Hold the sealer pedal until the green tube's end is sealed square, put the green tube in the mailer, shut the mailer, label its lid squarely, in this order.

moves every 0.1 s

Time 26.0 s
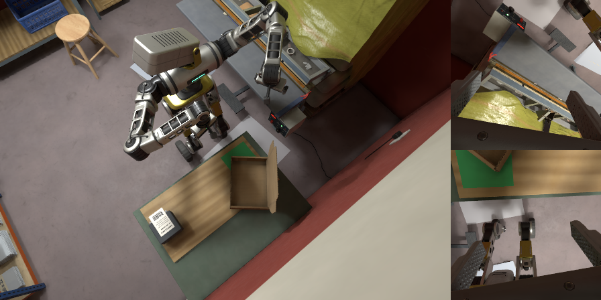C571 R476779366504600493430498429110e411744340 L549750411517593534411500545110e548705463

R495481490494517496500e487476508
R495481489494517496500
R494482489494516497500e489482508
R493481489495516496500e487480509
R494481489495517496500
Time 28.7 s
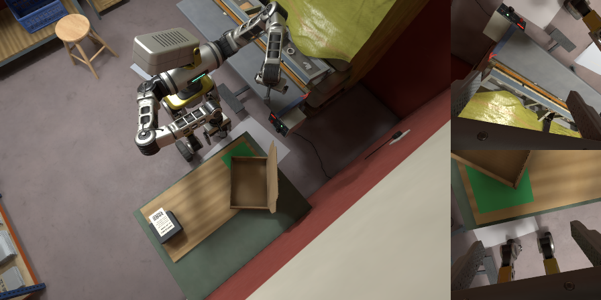C571 R493798372510598485421499438110e426739342 L549750411517593534411500545110e548705463

R520543516503488501500
R518545514501489500500
R514546510500492499500e520522501
R511546507500494498500
R509542505500496498500
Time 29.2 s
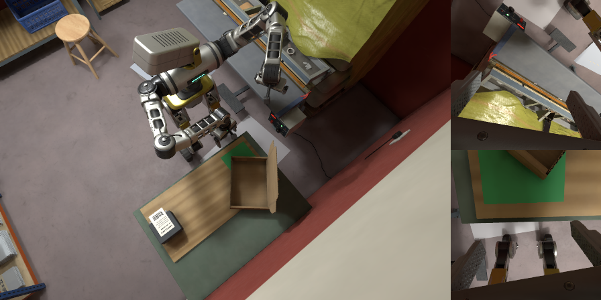C571 R501823378512599489434500425110e438751342 L549750411517593534411500545110e548705463

R507535504499497499500
R505525502499498499500
R504516501
R502508500
hold
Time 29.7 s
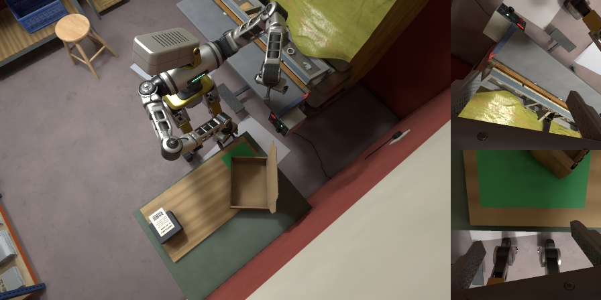C571 R504835379513599489436500423110e443759343 L549750411517593534411500545110e548705463

hold
hold
R503501497501499501486
R507503494501499502460
R512505492502500503464
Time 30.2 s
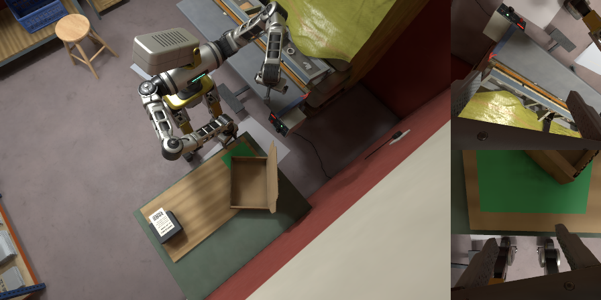C571 R506836378511599490437500423068e443759343 L549750411517593534411500545110e548705463

R515505491503500504468
R515506490504500504500
R514506489504500504472
R514506488504500505500
R514505488503500505486
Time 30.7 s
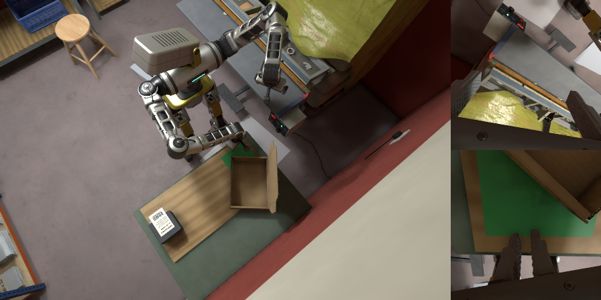C571 R514839372503600497437500422000e448763346 L549750411517593534411500545110e548705463

R512504491503500503500
R509504494502500502500
hold
hold
hold
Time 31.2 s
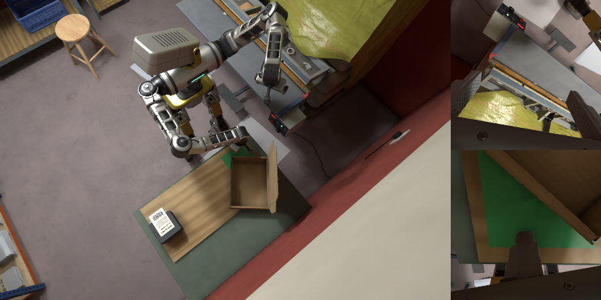C571 R517840370500600500437500422000e451765348 L549750411517593534411500545110e548705463

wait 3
R500501500
R500502500
R500503500
R500504500
R500504500
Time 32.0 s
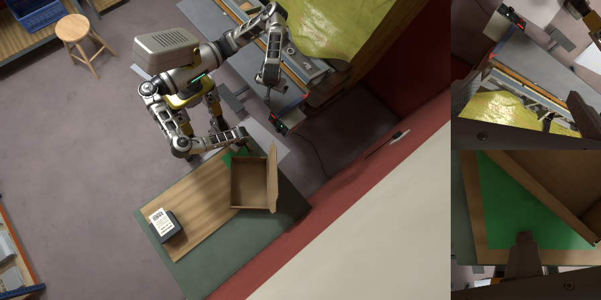C571 R517841370500600499437500422000e451766348 L549750411517593534411500545110e548705463

R500504500
R500504501
R500503501
R500503500
R500503500
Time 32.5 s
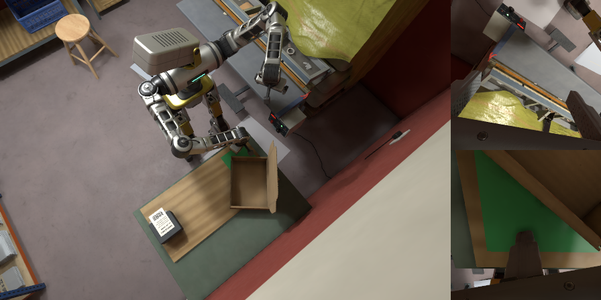C571 R517843370500600499437500422000e452767348 L549750411517593534411500545110e548705463

R499504501
R500503501
R500503500
R500503500
R500504500
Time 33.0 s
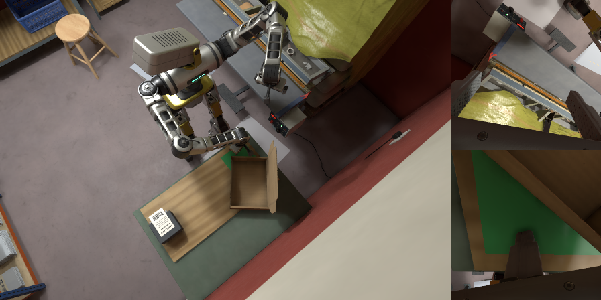C571 R517845370500600499437500422000e452768348 L549750411517593534411500545110e548705463

R500504500
R499503500
R500500500
hold
hold
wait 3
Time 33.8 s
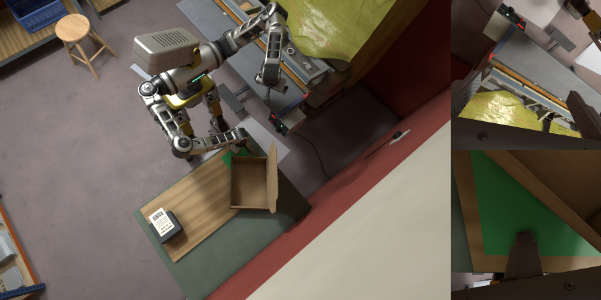C571 R517845370500600499437500422000e452768348 L549750411517593534411500545110e548705463

R499500501
R499501501
R499502501
R498503502
R497503503
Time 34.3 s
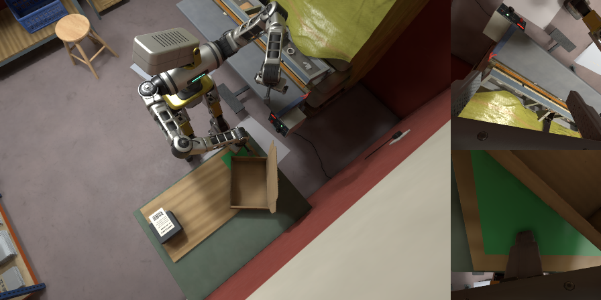C571 R517845370501600499437500423000e452768348 L549750411517593534411500545110e548705463

R497503503
R497503503
R497503503
R497502504
R497502504
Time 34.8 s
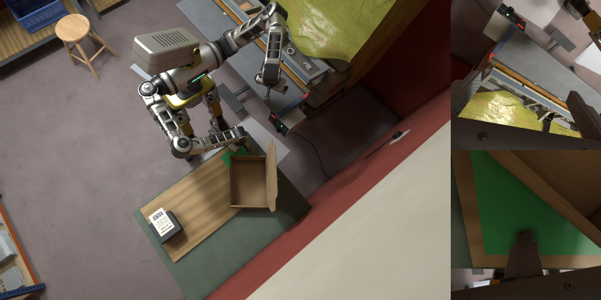C571 R516845372500600499437500423000e451768348 L549750411517593534411500545110e548705463

R497503503
R497502503
hold
R498503502
hold
hold
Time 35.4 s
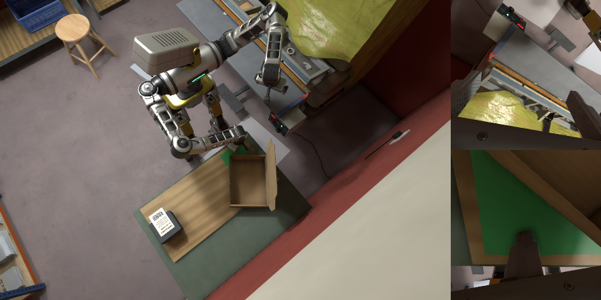C571 R515845373501600499437500423000e451768348 L549750411517593534411500545110e548705463

hold
R498499501501501501500 L500502499500503501500
R498496501501502501514 L500503498500506501500
R499490499500502500507 L500505498499510502500
R499485499500503500509 L499506498499513503496
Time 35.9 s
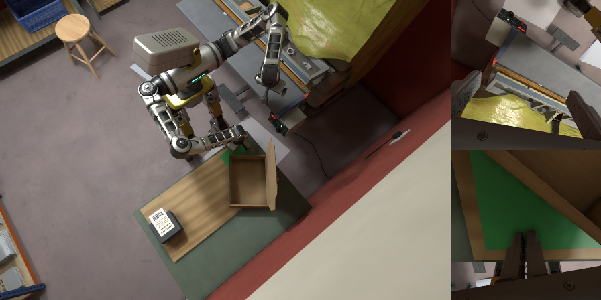C571 R514844373500600500435500424004e451767347 L549751410518593532415499552110e549706464

R499482499500503500500 L498507499499516503500
R498482498500503500503 L498508499499517503500
R498481498500504500500 L499508498499517503500
R499481499500504500504 L499508498499517503497
R499481498500504500500 L498509497499518504500e505504504
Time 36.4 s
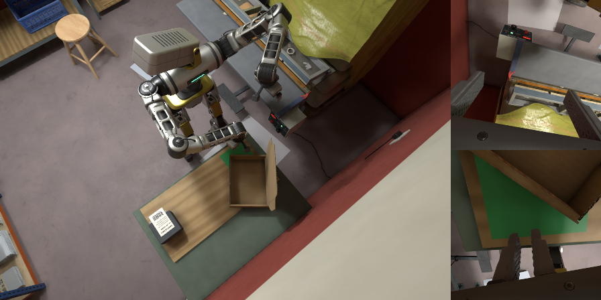C571 R514834372500600500430500428015e448761346 L548755409521595524435496576103e553709466

R498482497501504501504 L497509497499518504500
R498482494501505501500 L497509497499517503500
R498483490500507500504 L498509497499517503496
R497487489500507500500 L498509497499518504500
R497490488500507500500 L498509498499518504500
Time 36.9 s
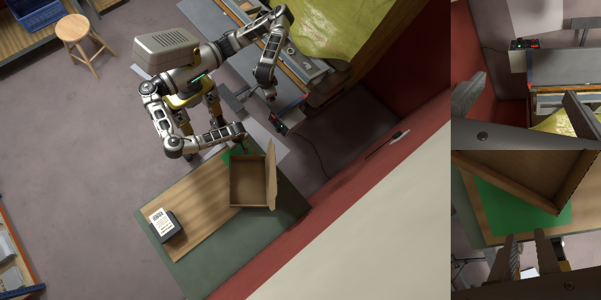C571 R512825368500600501423500436023e445757345 L547760408522596515464494593099e557712468

R497493487500507500500 L498508498499517504500
R497495487500507500505 L497508498499517503497
R496497487500507500500 L497508497499518503500e505505503
R496498487500507500503 L497508496500518504500
R497499485500507501500 L498508497500517504500
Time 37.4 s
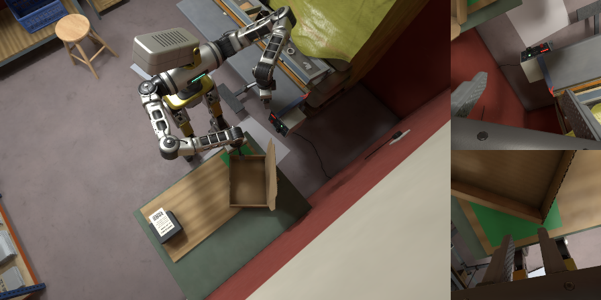C571 R510822361500600501415500448031e441756343 L545765406518598507500493600096e561716469

R497499484500507501500 L498509497499517503496
R496499485500506500500 L498509497499517503500
R496500486499506500505 L497509498499517504500
R496500485499507500500 L496508498499518504500
R496499485500507500500 L496508499499518503497e505507504
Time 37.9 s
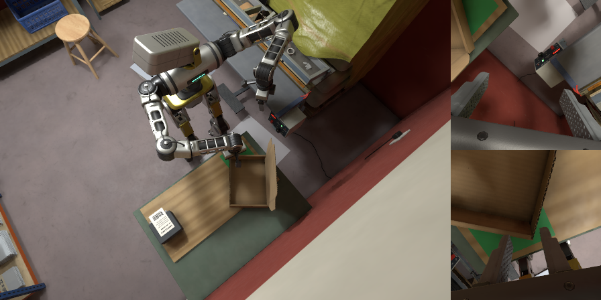C571 R508822352499600500409499459036e438756342 L544770405513599499533496594089e565721471

R497499485500507500500 L496509498499517503507
R497499484500507500505 L496510497499517503497
R497500485500507500500 L495513494500518503500
R497501485500507500500 L493517490500518503492
R496501485500507500500 L489522486501517502500
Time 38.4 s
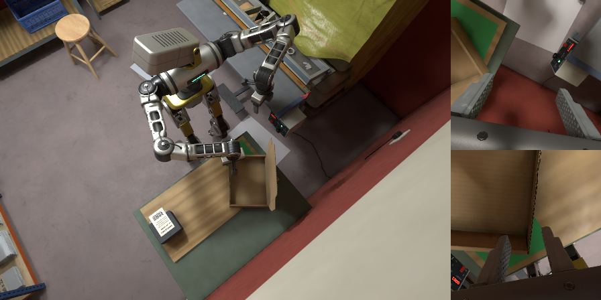C571 R506821344499600501404499471041e436756341 L541777401507600496561500579081e568726470

R496501484500507500505 L488526484501517501496e500505480
R496500483500507500500 L488528482501518501500
R497500483500507500503 L489528481501518501495
R497500483500507500500 L488528480502518501500
R497501482500506500500 L487528480502518501496
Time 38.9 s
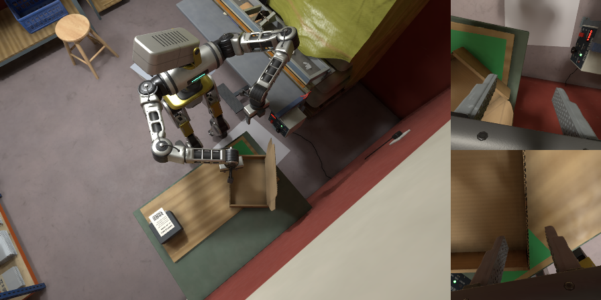C571 R505821336499600501401500483049e434756340 L535790392504600497582498557072e567730457

R497502481500506500500 L486529481501518501500
R498502480500506500500 L487529482501517501495e495512476
R497502481499506500500 L487529483501517501500
R497503481499505500500 L488529483501518501495
R498504480500505500500 L489531482501518501500
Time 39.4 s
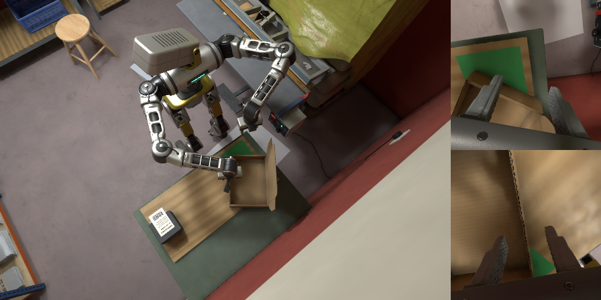C571 R503823325499600501400499494049e433758340 L527808382501600499597499524058e565738443

R499504481500504500500 L490533479501517501500
R499504481500504500500 L492537477501515501500
R499504482500504500500 L493539475500512501500e488522473
R499503484500503500500 L496537476500509500500
R499501487499502500500 L498532479499506500500
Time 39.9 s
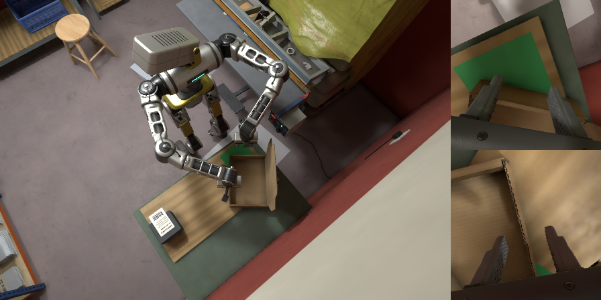C571 R502825315499600501400499501049e436760341 L523827369500600501600500501058e559749429

R499501490499502500500 L499524484499504500500
R500500493 L500516489
R500500497500501500500 L500508494
L500502499500500500500
hold
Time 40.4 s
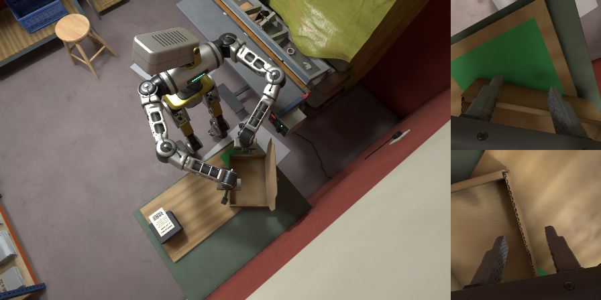C571 R502825313499600501400499503049e437760341 L523833365500600501600500498058e556755425

hold
R501510499500500500494 L500507499
R502519498 L500515498
R502523499500499500494 L500518498
R501522499499499499500 L500517499
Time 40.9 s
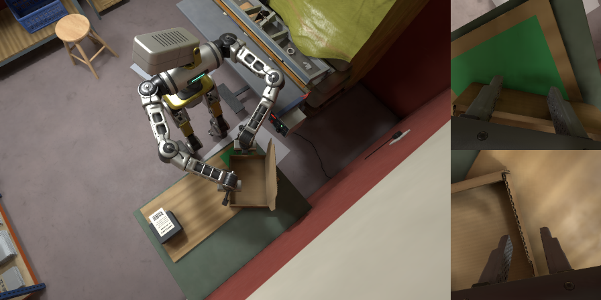C571 R503832313499600501400499502037e438764341 L523839365500600501600500498058e555758424

R502522500499499499494 L500517499499501500500
R502521500 L500517499
R502514500 L500511499
R500505500
hold
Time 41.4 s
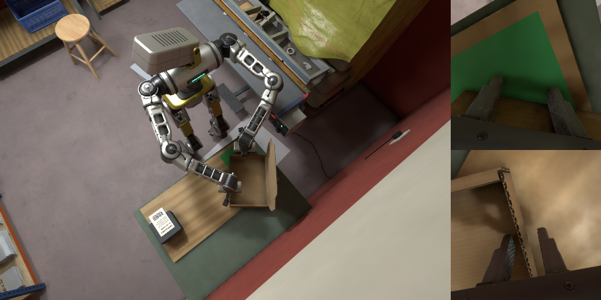C571 R504840313500600500400500502031e440768342 L523845364500600500600500497058e555762423

R500499500500500500494
hold
R500500500500500500494
hold
R500500500500500500494
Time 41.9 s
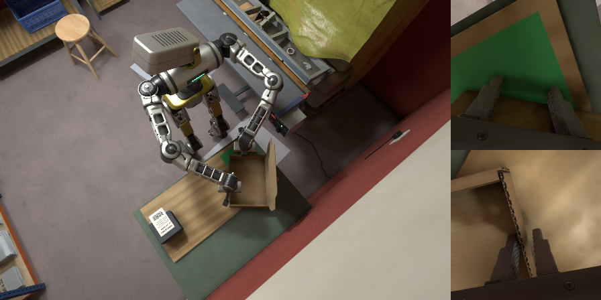C571 R504839313500600500400500502013e440768342 L523844364500600500600500497058e555762423

hold
R500500500500500500496
hold
R500500500500500500497
hold
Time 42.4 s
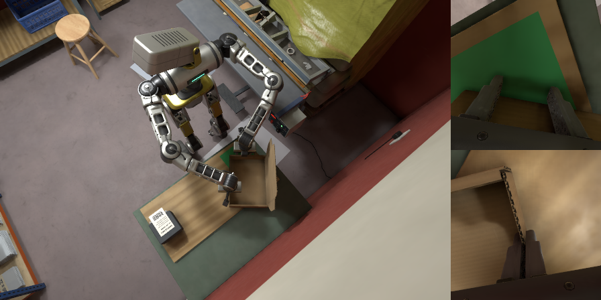C571 R504840313500600500400500502003e440768342 L523844364500600500600500497058e555762423

R500500500500500500497
hold
hold
R500500500500500500504
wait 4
L500501500
L500504500
L500506500
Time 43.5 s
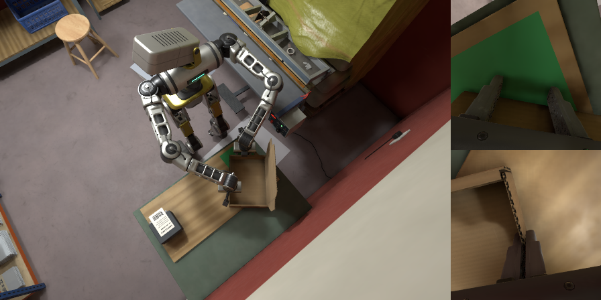C571 R503840313500600500400500502003e440768342 L523845364500600500600500497058e555762423

L500506500
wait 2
L500504500
L499503501
L498503503
L496503505
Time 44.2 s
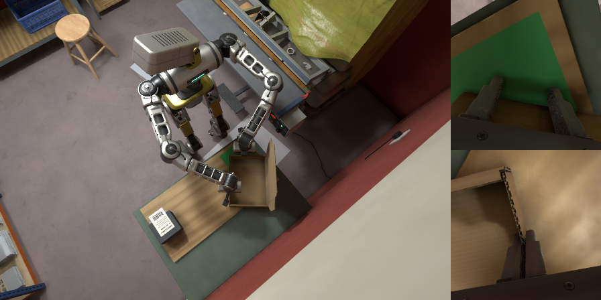C571 R504840313500600500400500502003e440768342 L523845365500600500600500497058e555762423

L495503507
L495503508
L495503508
L495503508
L494503508
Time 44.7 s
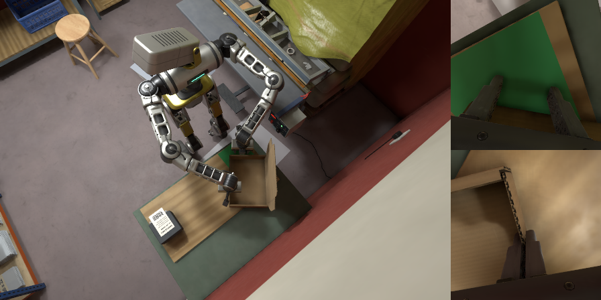C571 R503840313500600500400500502003e440768342 L520845368500600499600500497058e556761424

L494503508
L494503508
L495503508
L495503508
L495503508
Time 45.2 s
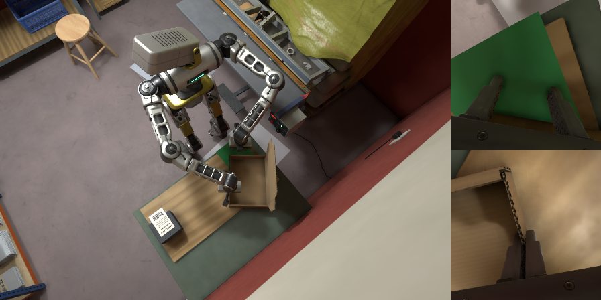C571 R503840313500600500400500502003e440768342 L518845371500600499600500497058e556761425

L495503508
L495503508
L496503506
L497503505
hold
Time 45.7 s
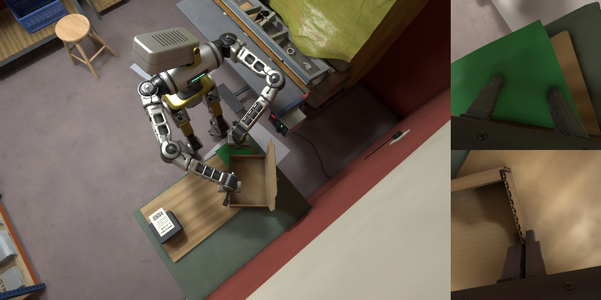C571 R503840313500600500400500502003e440768342 L516845374500600499600500497058e557760425

hold
hold
hold
hold
hold
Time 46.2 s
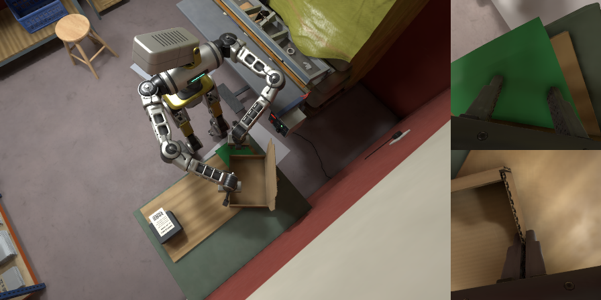C571 R503840313500600500400500502003e440768342 L516845374500600499600500497058e557760425

L500500502501497500497
L499496501501493500505
L499492500501489500490
L499490499500486500500
L498493500500484500509
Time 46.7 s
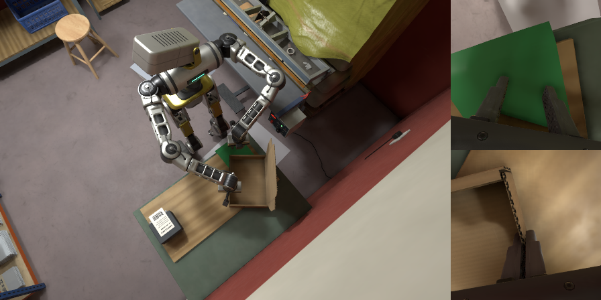C571 R504840313500600500400500502003e440768342 L515843374500600501599500512045e557759425

L498497500500482500508
L498500499500482500500
L498500499500482500500
L498500499500482500500
L498500500500481500500
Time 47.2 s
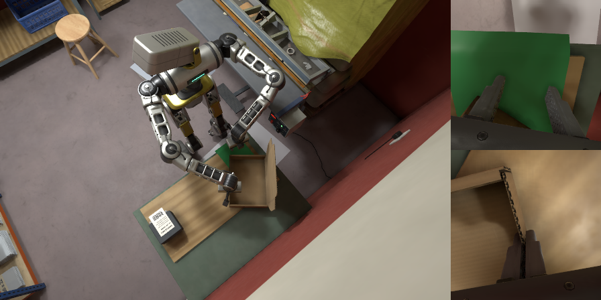C571 R504839313500600500400500502003e440768342 L514842374500600501588500547053e556758425

L498501500500481500503
L498501499500482500500
L498500499500482500495
L497500499500482500494
L497500499500482500500
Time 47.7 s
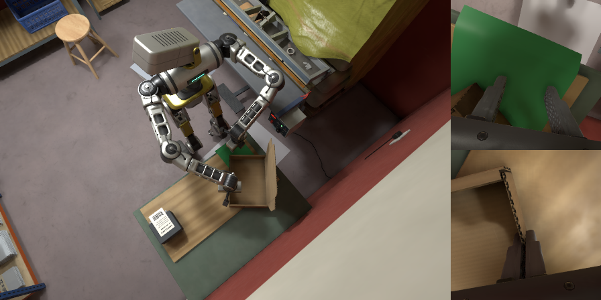C571 R504840313500600500400500502003e440768342 L513842373500600501567500574050e556759424

L498500499500482500500
L498500499500481500500e497496498
Re500498500 L497500500500481500500
L497499500500482500500
L497499500500482500503
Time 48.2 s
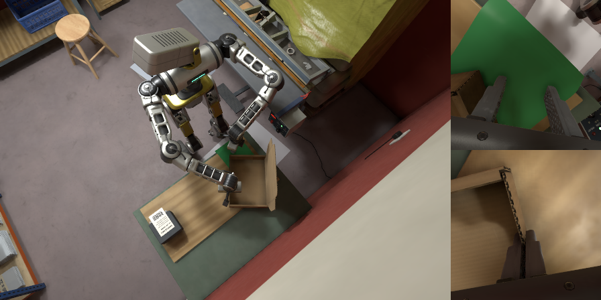C571 R504839312500600500400500502003e440767342 L512842373500600500538500593051e554757423

L497501500500482499500
L498500499500482499494
L498500499500482500500
L498500499500481500500
L497500499500481500500
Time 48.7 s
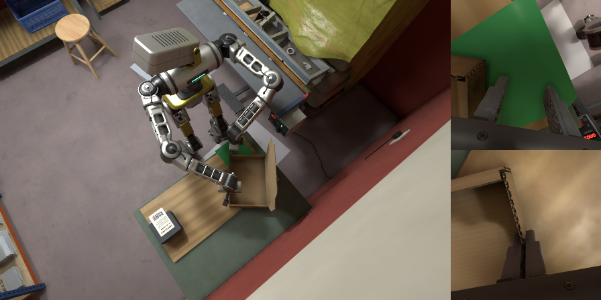C571 R504840313500600500400500502003e440768342 L510842373500600501504499600047e553757422

L498500499500482500500
L498501498500482500500
L497502498500482500503
L498504499500482500500
L499504499500482500496
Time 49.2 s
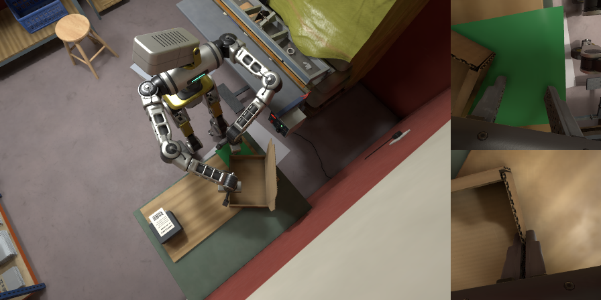C571 R504840313500600500400500502003e440768342 L509843372500600501473499596050e552757421

L499504499500482500500
L498504499500482500500
L498504499500484500500
L498503499500486500500
L498502499500490500500
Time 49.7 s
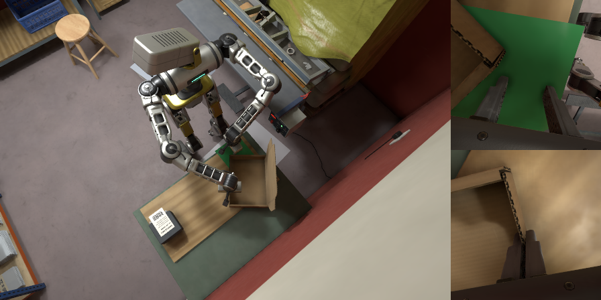C571 R504840313500600500400500502003e440768342 L508845372500600501443499582046e551759420

L499501499500494500500
L500501500500497500500
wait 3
L500501500
L500504500
L500506500
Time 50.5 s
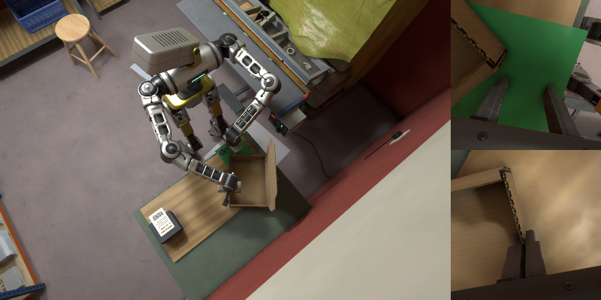C571 R503839313500600500400500502003e440768342 L508845372500600501440499580046e551759420

L500506500500500500500
L500505500
L500504500
L500503500500500500490
hold
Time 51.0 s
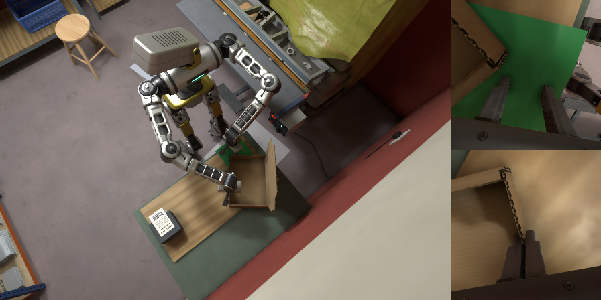C571 R503840313500600500400500502003e440768342 L508845372500600500440500580036e551759420

L500502500
hold
L500503500501500500490
L500503500501500500490
hold
hold
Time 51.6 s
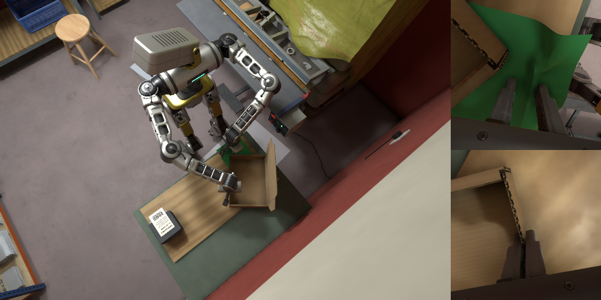C571 R503839313500600500400500502003e440768342 L508845371500600501440500580026e551759420

L500502501500500500490
L500503501500500500490
hold
hold
L500503501501500500492
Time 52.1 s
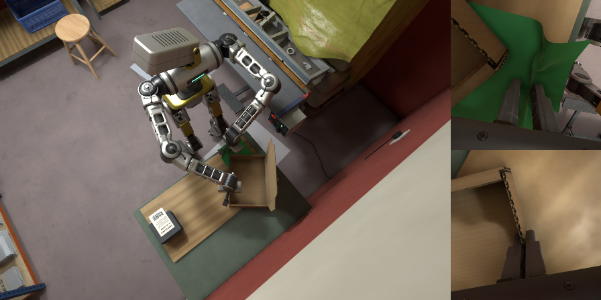C571 R503839313500600500400500502003e440768342 L508845371500600500440500580016e551759420

L500503501501500500492
hold
L500503501500500500503
L500503501500500500495
hold
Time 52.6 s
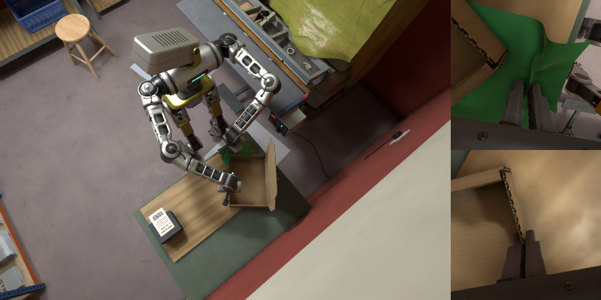C571 R503839313500600500400500502003e440768342 L508845371500600500440500580002e551759420

hold
hold
L500502500
hold
L500503500
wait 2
L499501501
L498499503500501500500
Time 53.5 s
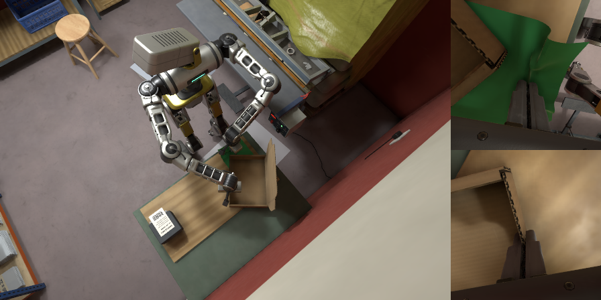C571 R504840313500600500400500502003e440768342 L508845372500600500440500580002e551759420

L496495505
L495491507
L494490509
L493491510
L493492511
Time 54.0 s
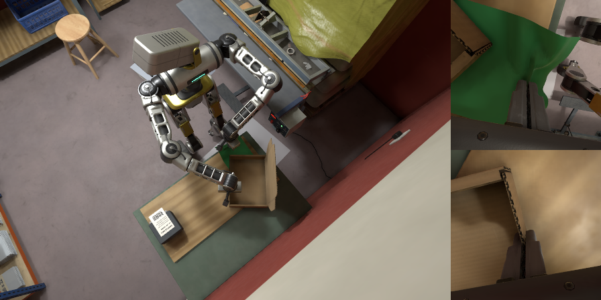C571 R504839313500600500400500502003e440768342 L504841376500600500440500580002e552756421

L493492511501501501500
L493492511
L492492512
L493492511
L494491509
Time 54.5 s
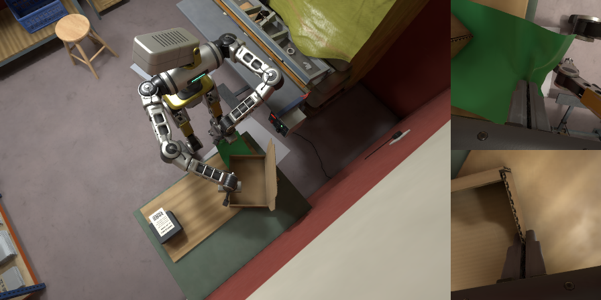C571 R504839313500600500400500502003e440768342 L501837382499600501441499581002e553752422

L494490509
L494488509500500500500
L495486508
L496486508
L497489507
